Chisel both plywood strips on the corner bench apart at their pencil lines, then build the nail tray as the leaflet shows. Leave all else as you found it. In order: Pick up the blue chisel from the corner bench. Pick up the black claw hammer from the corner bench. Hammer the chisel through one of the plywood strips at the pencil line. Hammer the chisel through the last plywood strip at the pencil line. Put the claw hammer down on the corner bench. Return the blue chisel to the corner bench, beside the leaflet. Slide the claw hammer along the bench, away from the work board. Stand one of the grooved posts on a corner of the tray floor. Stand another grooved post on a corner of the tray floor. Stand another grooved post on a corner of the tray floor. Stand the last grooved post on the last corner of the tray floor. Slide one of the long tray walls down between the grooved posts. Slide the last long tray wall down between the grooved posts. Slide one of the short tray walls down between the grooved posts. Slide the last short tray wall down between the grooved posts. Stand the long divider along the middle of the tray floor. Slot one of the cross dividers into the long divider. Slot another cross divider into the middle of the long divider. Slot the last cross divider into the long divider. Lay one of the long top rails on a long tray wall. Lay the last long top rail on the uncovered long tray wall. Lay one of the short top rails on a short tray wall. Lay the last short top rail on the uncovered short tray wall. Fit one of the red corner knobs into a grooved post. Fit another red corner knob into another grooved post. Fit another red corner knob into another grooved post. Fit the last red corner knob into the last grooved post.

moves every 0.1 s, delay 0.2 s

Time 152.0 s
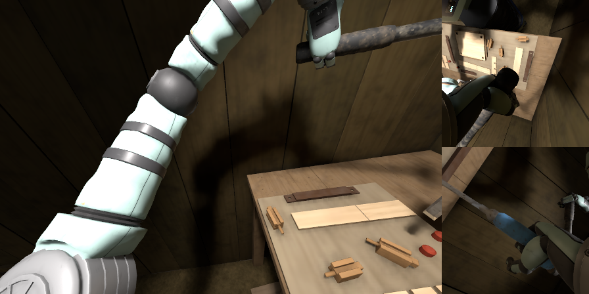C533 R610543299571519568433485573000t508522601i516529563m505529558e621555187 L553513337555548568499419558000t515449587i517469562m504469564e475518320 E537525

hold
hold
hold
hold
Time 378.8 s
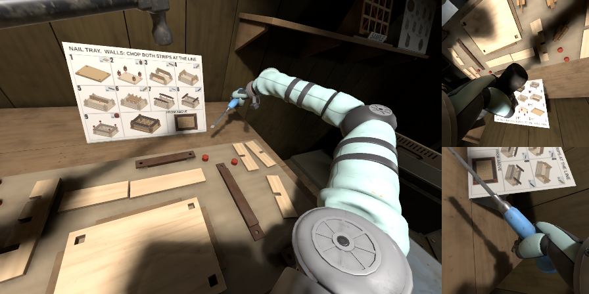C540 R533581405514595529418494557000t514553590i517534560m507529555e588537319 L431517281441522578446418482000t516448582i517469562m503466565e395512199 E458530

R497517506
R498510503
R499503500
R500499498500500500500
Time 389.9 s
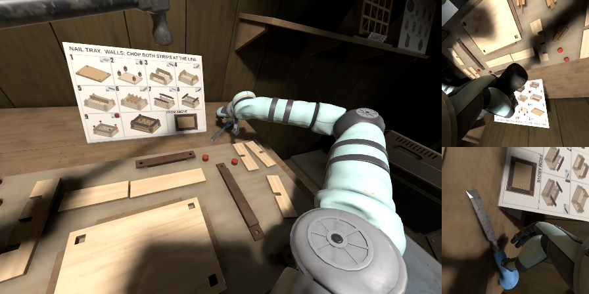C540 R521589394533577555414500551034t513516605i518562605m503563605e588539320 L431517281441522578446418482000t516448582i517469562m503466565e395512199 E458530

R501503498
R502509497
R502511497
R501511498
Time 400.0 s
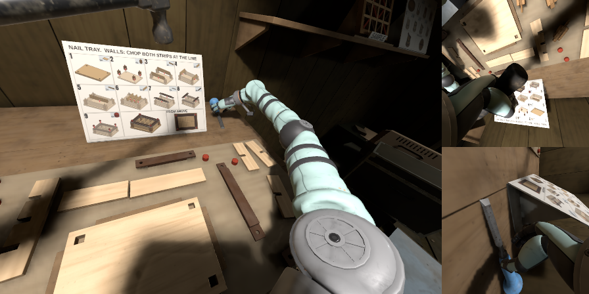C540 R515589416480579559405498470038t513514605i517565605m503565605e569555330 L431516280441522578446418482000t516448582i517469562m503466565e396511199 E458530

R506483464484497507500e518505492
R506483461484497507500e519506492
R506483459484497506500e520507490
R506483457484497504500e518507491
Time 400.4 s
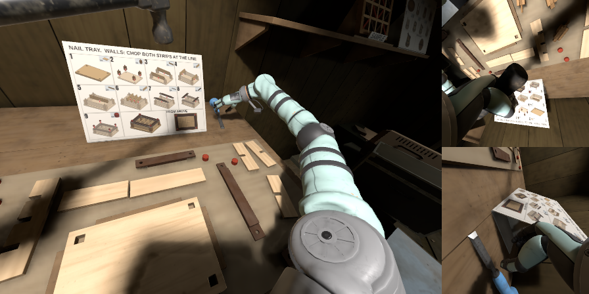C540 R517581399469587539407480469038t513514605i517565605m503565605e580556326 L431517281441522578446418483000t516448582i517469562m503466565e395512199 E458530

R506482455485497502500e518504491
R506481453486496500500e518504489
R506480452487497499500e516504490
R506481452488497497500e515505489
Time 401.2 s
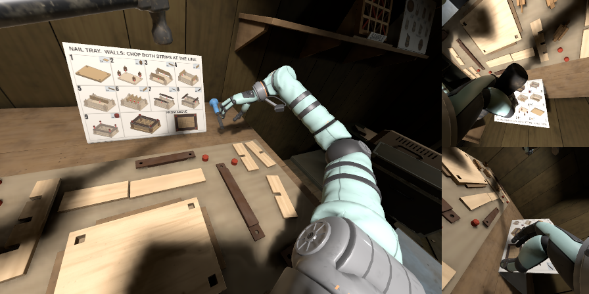C540 R521565359473596505407475473038t513514605i517565605m503565605e598555315 L431516280441522578446418483000t516448582i517469562m503466565e395511199 E458530

R505480450497501488500
R505482452498502487500
R504484457498503487500
R503487468499502491500
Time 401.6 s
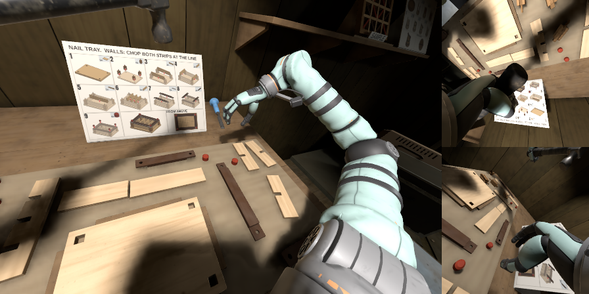C540 R523559342487599501404488476038t513514605i517565605m503565605e603550310 L431516281441522578446418482000t516448582i517469562m503466565e395512199 E458530

R502491480499501495500
R502495489499500497500
hold
hold
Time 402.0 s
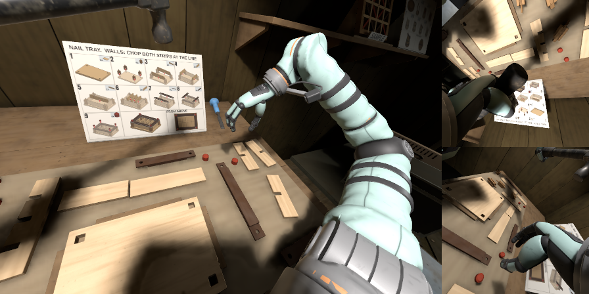C540 R524555330499600500402499479038t513514605i517565605m503565605e604547309 L431516281441522578446418482000t516448582i517469562m503466565e396512200 E458530

hold
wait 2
R500498499
hold
hold
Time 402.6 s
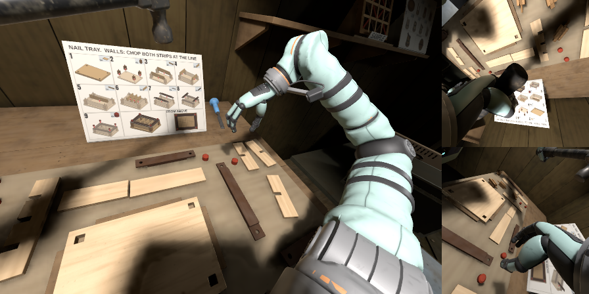C540 R525555330500600500402500478038t513514605i517565605m503565605e603546309 L431516281441522578446418482000t516448582i517469562m503466565e395512199 E458530

hold
B500501497
B500502487
R500498498 B500504473
B500506459
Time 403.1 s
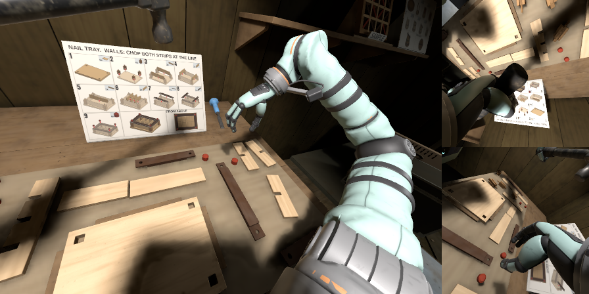C540 R525555330500600500402500478038t513514605i517565605m503565605e604546309 L431516281441522578446418482000t516448582i517469562m503466565e396512199 E459530

B500508448
R501498498 L501497498502500496500 B500509439
B500510432
L501497497503500496500 B501511428
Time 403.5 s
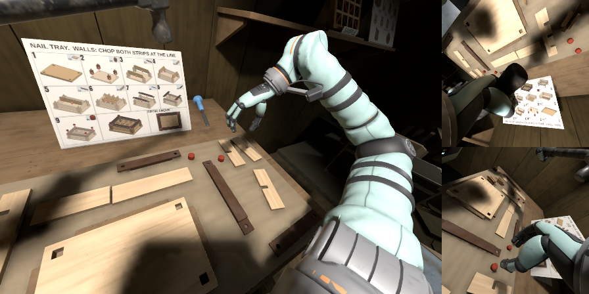C540 R524555330500600500402500478038t513514605i517565605m503565605e606546306 L431516281441522578446418483000t516448582i517469562m503466565e395511202 E459530

B501512427
B500511430
B500510435
L501497498 B500508443
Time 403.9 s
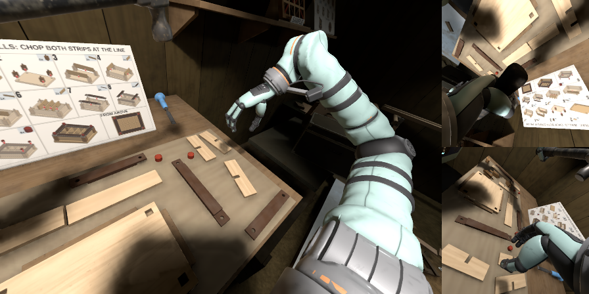C540 R524555330500600500402500478038t513514605i517565605m503565605e606546306 L431516281442523578445418483000t516448582i517469562m503466565e395511202 E458530

B500507454
B500505467
L499497497503500496500 B500503481
hold
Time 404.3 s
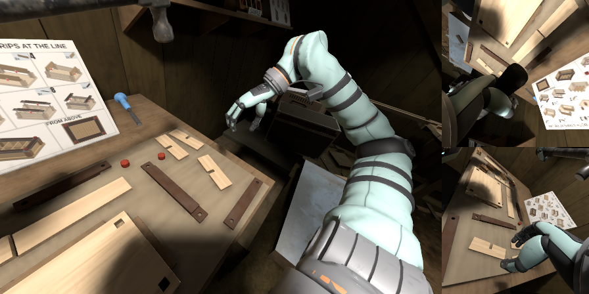C540 R524555330500600500402500478038t513514605i517565605m503565605e604546308 L431516281442523578445418483000t516448582i517469562m503466565e395512200 E458530

hold
hold
L501497498502500496500
L501497498
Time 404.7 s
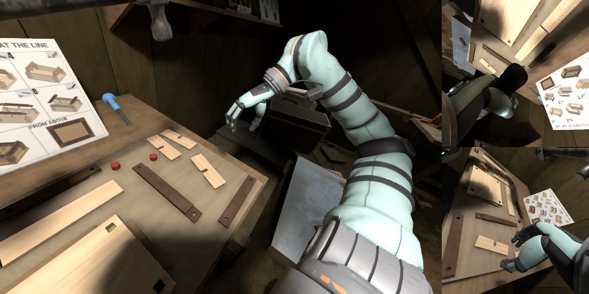C540 R525555330500600500402500478038t513514605i517565605m503565605e603546309 L431516281442523578445419482000t516448582i517469562m503466565e395512199 E458530

hold
hold
E504500
E521500
E548500
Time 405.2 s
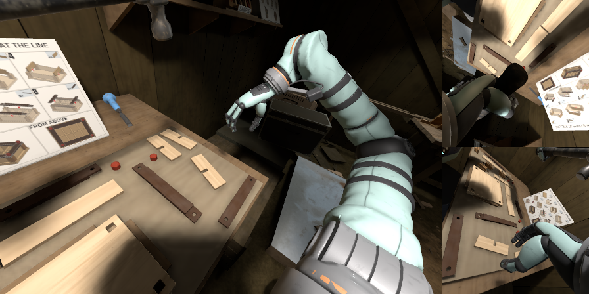C540 R525555330500600500402500478038t513514605i517565605m503565605e603546309 L431516281442523578444419483000t516448582i517469562m503466565e395512199 E459530

E579500
E609500
E633500
E649500
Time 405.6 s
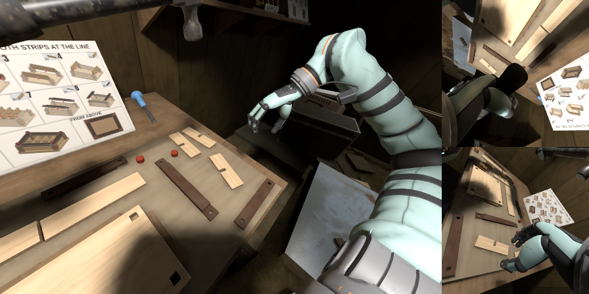C543 R554554319500600500400500507038t513514605i517565605m503565605e623545276 L450515298466523591442419499000t516448582i517469562m503466565e393511230 E475530

E655500
E652500
E639500
E618500
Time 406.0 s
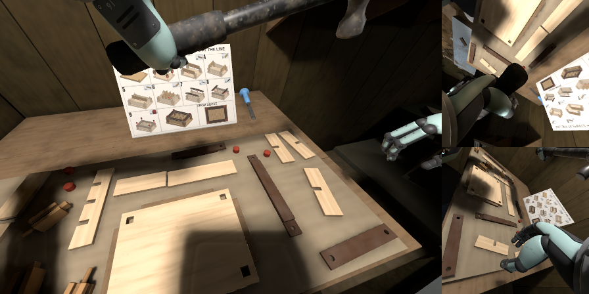C544 R596554276500600500419500559038t513514605i517565605m503565605e632545202 L497515313520523595450419531000t516448582i517469562m503466565e412510286 E508530

E588500
E554500
hold
hold
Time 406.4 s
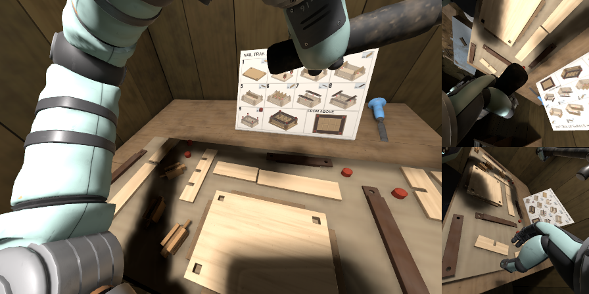C541 R609555222500600500458500591038t513514605i517565605m503565605e605546140 L541516303564523573471419551000t516448582i517469562m503466565e454511321 E538530

hold
hold
hold
hold
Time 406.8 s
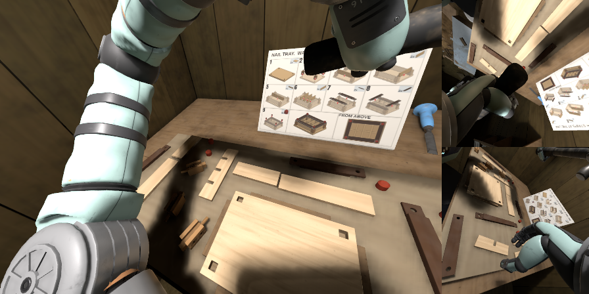C540 R609555218500600500461500592038t513514605i517565605m503565605e602546137 L544516302567523571473419552000t516448582i517469562m503466565e457512322 E540530

L497497502496498496500
L496498505494496495500
L494498510490492494500
L492498514487488493500
L492498516486487492500
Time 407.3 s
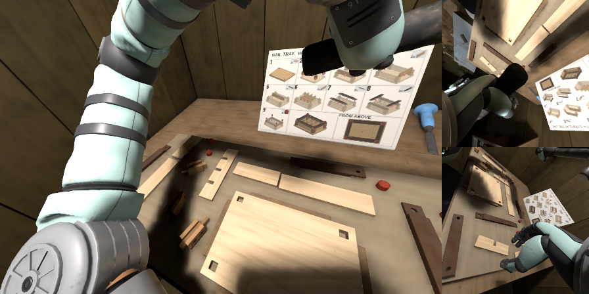C540 R609555218500600500461500592038t513514605i517565605m503565605e602546137 L542517305561527575466424555000t516448582i517469562m503466565e456512323 E540530

L492498517487486491500
L492498517487486491500
L491498517486486491500
L491498517487486491500
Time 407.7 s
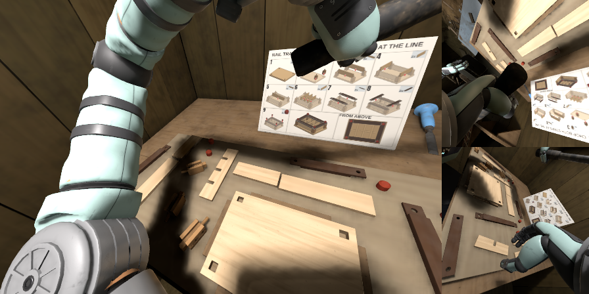C540 R609555218500600500461500592038t513514605i517565605m503565605e602546137 L540517312549534580450436558000t516448582i517469562m503466565e451513323 E540530

L491498517488486492500
L492497517488486491500
L492497517488486491500
L492499518488486491500
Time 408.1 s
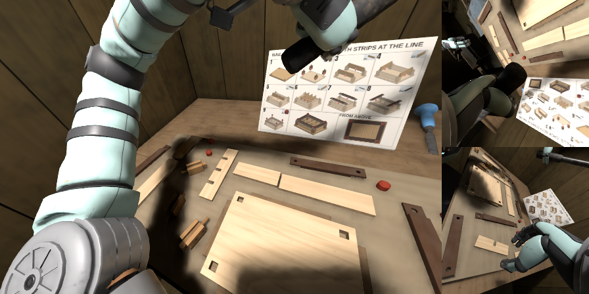C540 R609555218500600500461500592038t513514605i517565605m503565605e602546137 L537518320534546582433451555000t516448582i517469562m503466565e447514324 E540530

L491500518489486491500
L491501518490485491500
L492503517490485491500
L492504517491485491500
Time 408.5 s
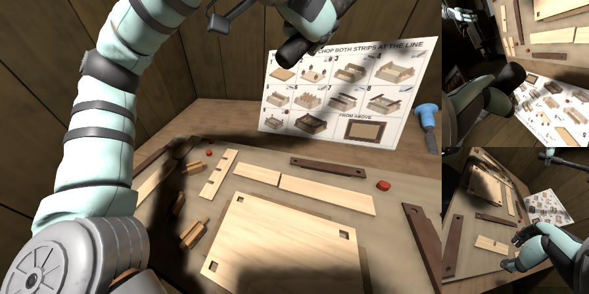C540 R609555218500600500461500592038t513514605i517565605m503565605e602546136 L533520329520557579418466546000t516447582i517469562m503466565e444516324 E540530

L492504518491485491500
L491504518491486491500
L491504518492486492500
L492504518493485492500
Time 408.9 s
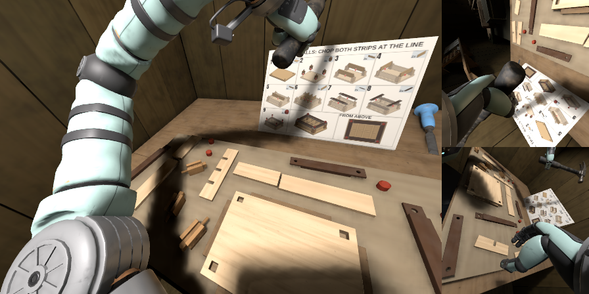C540 R609555218500600500461500592038t513514605i517565605m503565605e602546136 L530523337509569572407480530000t516447582i517469562m503466566e440518324 E540530

L492504518493485492500
L491503518493485492500
L491504518493485492500
L492505518494485492500
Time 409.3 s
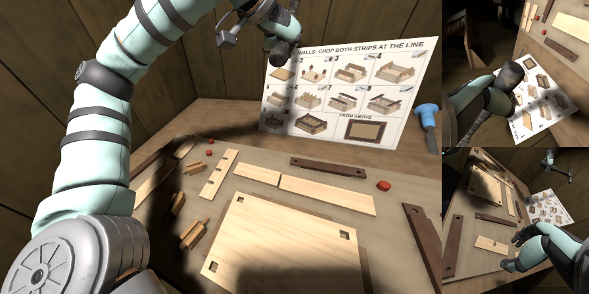C540 R609555218500600500461500592038t513514605i517565605m503565605e602546136 L526528347498580560400493507000t517447582i517469562m503466566e438520325 E540530

L492506518494485492500
L491508519495484492500
L491511519496484493500
L491511518497484493500
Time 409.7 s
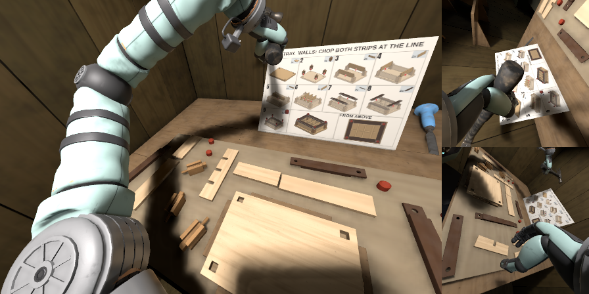C540 R609555218500600500461500592038t513514605i517565605m503565605e602546136 L523533355493588547402502483000t517447582i517469562m504467566e436522325 E540530

L491511519497484494500
L491511519497484494500
L492511519497484494500
L491511519497484494500
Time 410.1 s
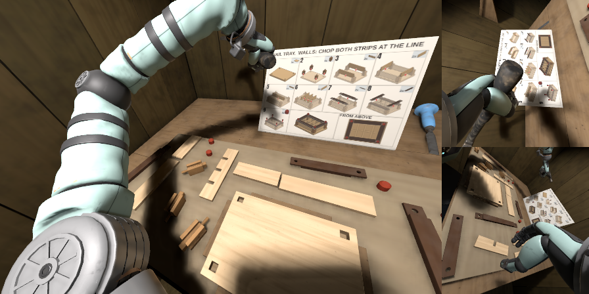C540 R609555218500600500461500592038t513514605i517565605m503565605e602546136 L520539363492593536408507461000t517447582i517469562m504467567e434524325 E540530

L491512519497484495500
L491512519498484495500e503502502
L491512518498484495500e503502502
L491513519498483495500e503503502
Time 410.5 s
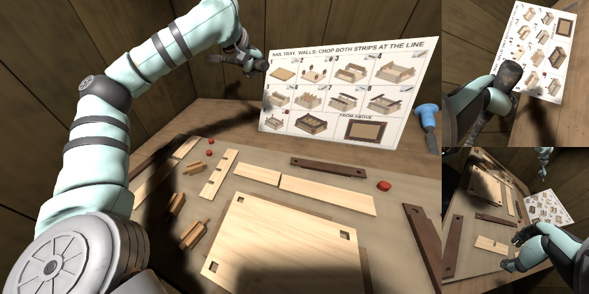C540 R609555218500600500461500592038t513514605i517565605m503565605e602546136 L517546372493597524421509439000t517447582i517469562m504467567e433526326 E540530

L491516519499483495500
L490518519500483496500
L490519520500483497500
L491520520500483497500
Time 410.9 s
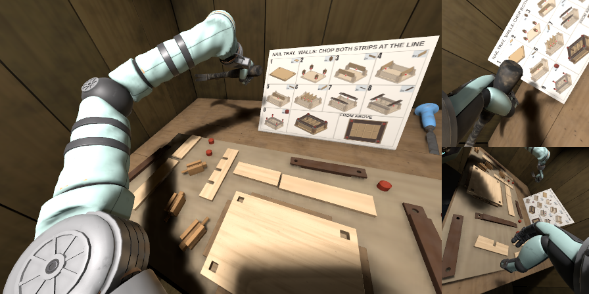C540 R609555218500600500461500592038t513514605i517565605m503565605e602546136 L512556382498599513444510418000t517447582i517469562m504467567e433528327 E540530

L491520519500483497500
L490520519500483497500
L490520519500482497500
L491520519500482497500
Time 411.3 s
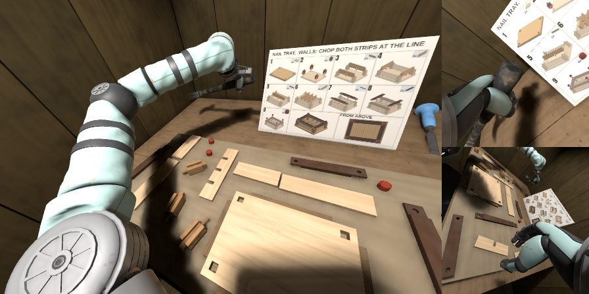C540 R609555218500600500461500592038t513514605i517565605m503565605e602546136 L509565390503600509465509407000t517447582i517469562m504467567e434532328 E540530

L491520519500483498500
L492522516500486499500
L493524512500489500500
L496524507501493501500
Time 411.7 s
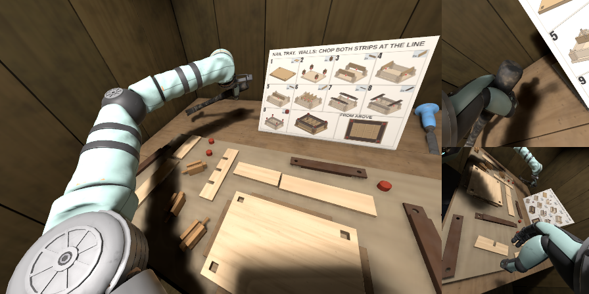C540 R609555218500600500461500592038t513514605i517565605m503565605e602546136 L505578400510599505492506400000t517447582i517469562m504467567e437536330 E540530

L498523502502497502500
L499518499502499503500
L499512498t504486483
L499506499
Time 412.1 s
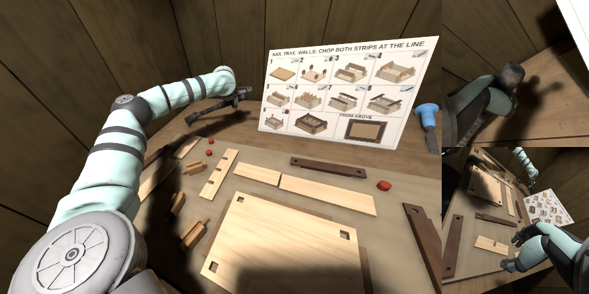C540 R609555218500600500461500592038t513514605i517565605m503565605e602546136 L505588401510599507497507400000t517447582i517469562m503467565e438540331 E540530

hold
hold
Lt504486483
hold
hold
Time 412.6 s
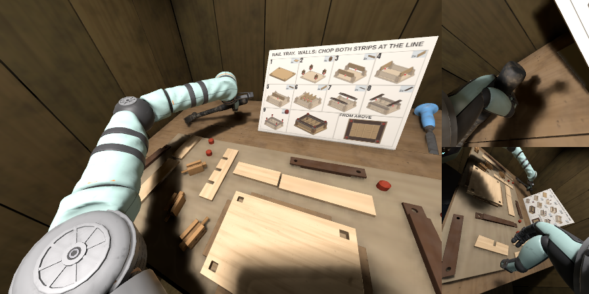C540 R609555218500600500461500592038t513514605i517565605m503565605e602546137 L505589401509599508497508400000t516447582i517469562m503467565e438541331 E540530

L499504499
L499510499
L498512499
L498511499
L498509499
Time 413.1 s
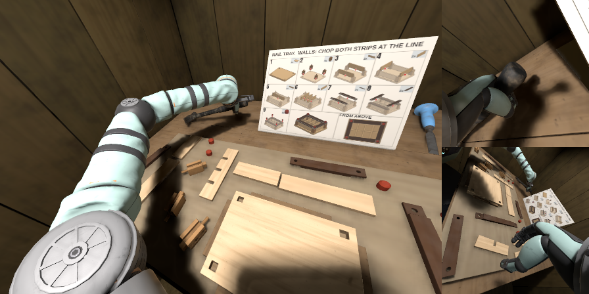C540 R609555218500600500461500592038t513514605i517565605m503565605e602546137 L505593401508599508497508400000t516447582i517469562m503467565e439543332 E540530

L499507499
hold
L498500500
hold
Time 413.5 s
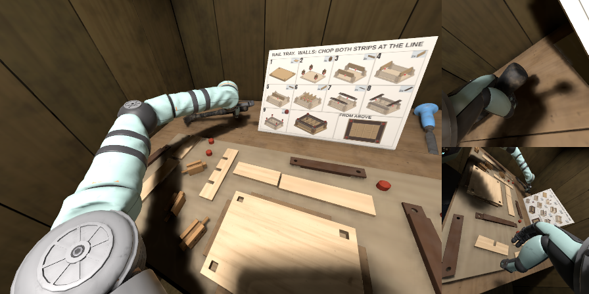C540 R609555218500600500461500592038t513514605i517565605m503565605e602546137 L505596402507599509497509400000t516447581i517469562m503467564e439544332 E540530

hold
Lt502496498i500501505m500500506
Lt496521516i500500506m501496509
Lt497524516i501496509m501496509
Lt500526514i501496509m501495509
L499498499t504530509i501495509m500494509
